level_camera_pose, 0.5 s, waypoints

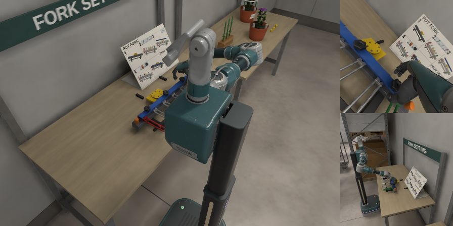R 72 969 1292, 0 100 1, -93 -1 37, 57, tips 16 10 125, 24 83 125, 6 83 125, -10 40 66, -21 39 59. Base. Camera 1074, 0 70 71, 100 0 0
R518742573500600501407499537057t500500500i500500500m500500500r500500500l500500500 B500500500

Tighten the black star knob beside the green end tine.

R519742575500600501407500537057t499500500m500501500
